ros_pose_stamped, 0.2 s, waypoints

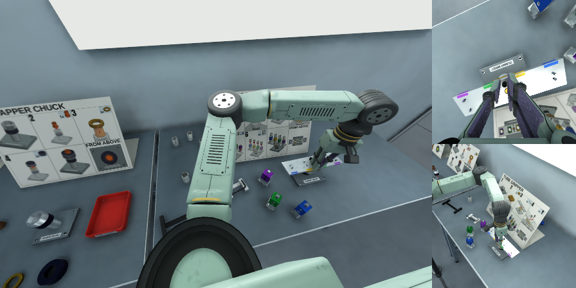R 451 -456 95, 0 0 -100, 35 94 0, 14. Base. Head -12 48. Camera 233 -17 545, 65 -14 -74, -21 -98 0
pose: {position: {x: 0.4515, y: -0.4564, z: 0.0951}, orientation: {x: -0.176, y: -0.984, z: 0.000, w: 0.001}}
gripper: {position: 0.0137}
base: {forward: 0.0000, left: 0.0000, turn_left: 0.000}
head: {pan: -0.211, tilt: 0.837}

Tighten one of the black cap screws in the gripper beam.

pose: {position: {x: 0.4520, y: -0.4565, z: 0.0961}, orientation: {x: -0.083, y: -0.997, z: 0.000, w: 0.001}}
base: {forward: 0.0000, left: -0.0001, turn_left: 0.000}
head: {pan: -0.212, tilt: 0.836}
